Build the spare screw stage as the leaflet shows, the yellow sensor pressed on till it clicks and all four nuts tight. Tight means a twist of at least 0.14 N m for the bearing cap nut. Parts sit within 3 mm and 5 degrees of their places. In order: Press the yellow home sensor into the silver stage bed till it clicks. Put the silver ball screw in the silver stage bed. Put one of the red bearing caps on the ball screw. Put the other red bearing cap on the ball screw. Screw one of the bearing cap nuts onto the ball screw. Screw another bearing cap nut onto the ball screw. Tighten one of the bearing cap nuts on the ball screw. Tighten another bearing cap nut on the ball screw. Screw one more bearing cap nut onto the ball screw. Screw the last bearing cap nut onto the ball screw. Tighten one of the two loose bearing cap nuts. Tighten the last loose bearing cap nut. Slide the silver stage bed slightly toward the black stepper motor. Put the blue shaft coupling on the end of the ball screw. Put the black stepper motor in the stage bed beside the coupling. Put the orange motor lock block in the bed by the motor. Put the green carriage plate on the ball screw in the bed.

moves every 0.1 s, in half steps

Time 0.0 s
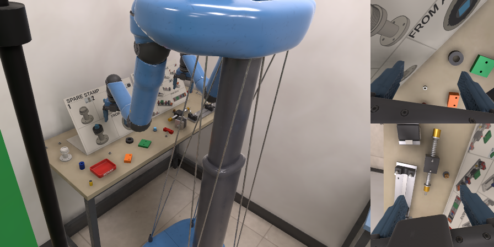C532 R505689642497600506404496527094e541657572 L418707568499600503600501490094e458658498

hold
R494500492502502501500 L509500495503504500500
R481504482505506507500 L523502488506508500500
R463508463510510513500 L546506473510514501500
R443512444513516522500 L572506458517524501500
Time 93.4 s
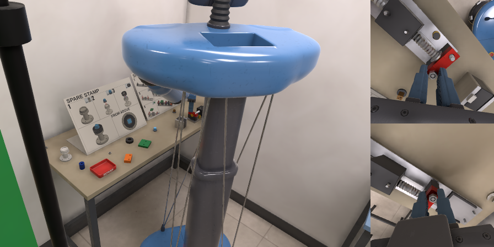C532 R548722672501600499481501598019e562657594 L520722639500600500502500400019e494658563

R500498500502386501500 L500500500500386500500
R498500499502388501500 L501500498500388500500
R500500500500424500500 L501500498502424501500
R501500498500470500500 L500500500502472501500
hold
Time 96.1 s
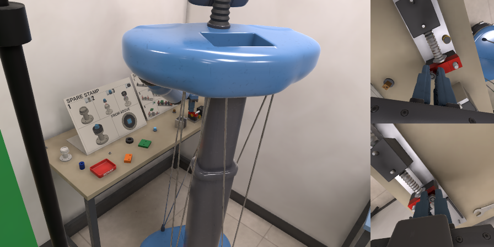C532 R548722672500600500468500595012e562657594 L520722638500600500515500401012e494658563

R502500499498614499500 L498498501500616500500
R501500498498614499500 L498498501500614500500
R501500496500616500500 L497498503502614501500
R501500496500616500500 L497498503502616501500
R501500496498614499500 L499498504502616501500
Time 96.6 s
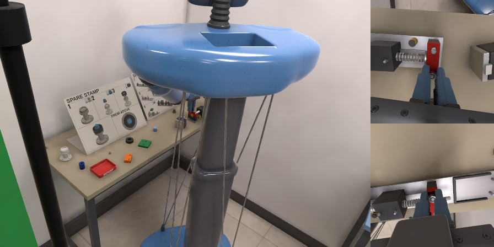C532 R548722673500600501561499579012e562657594 L520722638500600499427500432012e494659563

R501500496498614501500 L499498504502616501500
R501500496498614501500 L500498506502616501500
R499500496498614501500 L500498506502616501500
R499500496498614501500 L502498507502616499500
R499500496498614501500 L503498505502616499500
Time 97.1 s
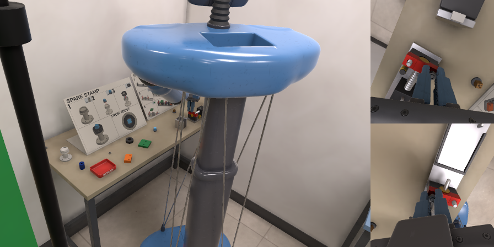C532 R548722673500600500598500483012e563657594 L519722638499600499406500534012e494658563

R499500496499616502500 L503498505502616499500
R497500495499616502500 L505498505501616498500
R497500495499614502500 L505498503501616498500
R497500497499614502500 L505500503502616499500
R497500497499614502500 L505498503502616499500
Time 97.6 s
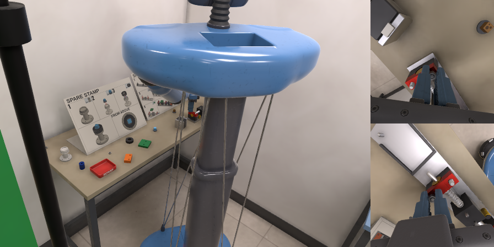C532 R549722673500600501519501402012e563657594 L519722638499600499498501600012e494658563

R497500497499614502500 L506498502501616498500
R497500497499614502500 L506500502501616498500
R498500499499614502500 L506500500501616498500
R498500499499614502500 L506500500501616498500
R498500499502596501500 L504500499499600498500
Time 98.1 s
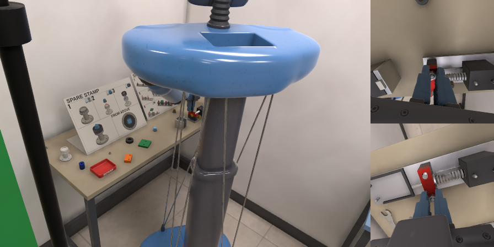C532 R549722672500600500422500438012e563657594 L519722639499600500588500548012e494658563

R498500499502552501500 L504498499499554498500
L503498497500516500500
hold
hold
L501498498500500500500
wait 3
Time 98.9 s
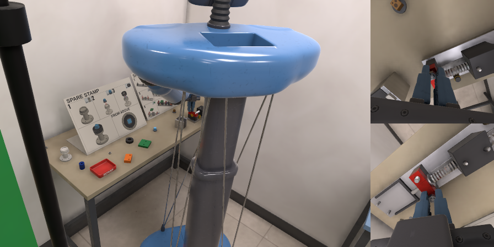C532 R548722672500600501410500457012e563658593 L519722639499600501597500526012e494659563

L500500500
hold
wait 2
R498500499500500500510 L500500500500500500510
R498500499500500500507 L500500500500500500507
hold
